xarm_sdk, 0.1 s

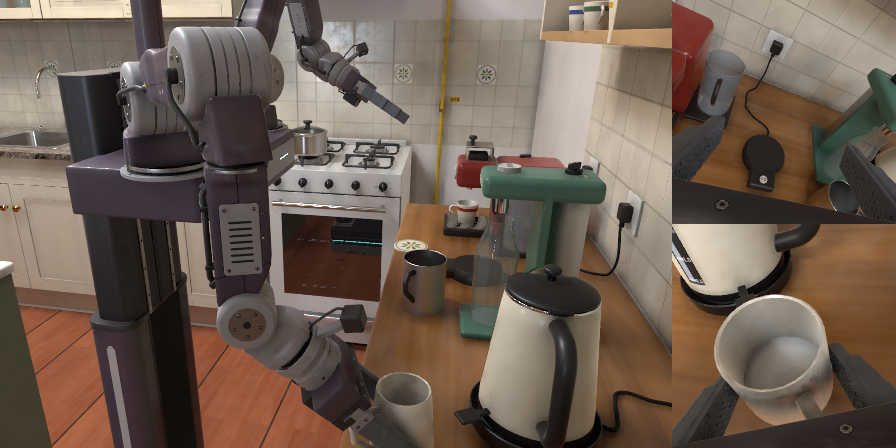R 445 -364 61, 66 25 -71, 34 -94 0, 83. L 364 345 355, 84 -21 -50, -9 -96 25, 110. Camera 474 -910 535, -19 92 -34, 98 20 0
right.set_servo_cartesian([444.9, -364.5, 61.5, -179.7, -44.9, 19.9])
right.set_gripper_position(639)
left.set_servo_cartesian([364.3, 345.3, 355.4, 153.2, -55.8, 17.5])
left.set_gripper_position(850)

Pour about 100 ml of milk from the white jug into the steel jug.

right.set_servo_cartesian([445.3, -364.0, 65.6, -179.8, -44.9, 19.9])
right.set_gripper_position(560)
left.set_servo_cartesian([364.1, 345.1, 355.5, 153.2, -55.8, 17.5])
